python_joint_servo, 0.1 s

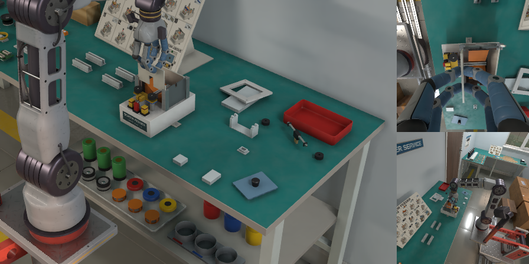R joints -5 0 107 0 74 6, 722 32 186, -2 0 -100, 100 -3 -2, 0, tips 18 -8 144, 18 6 144, -18 7 144, -18 -7 144. Torso joints 156. Base. Camera -389 -1053 1100, 62 51 -59, 64 -76 2
arm.servo_j([-0.080, 0.000, 1.869, 0.000, 1.290, 0.105])
arm.gripper.move(0.000)
arm.move_thumb(0.018, -0.008, 0.144)
arm.move_index(0.018, 0.006, 0.144)
arm.move_middle(-0.018, 0.007, 0.144)
arm.move_ring(-0.018, -0.007, 0.144)
torso.move(0.156)
base.move(0.000, 0.000, 0.000)

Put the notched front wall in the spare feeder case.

arm.servo_j([-0.080, 0.002, 1.889, 0.000, 1.269, 0.106])
arm.move_thumb(0.018, 0.008, 0.135)
arm.move_index(0.018, -0.016, 0.130)
arm.move_middle(-0.018, -0.018, 0.130)
arm.move_ring(-0.018, 0.018, 0.130)
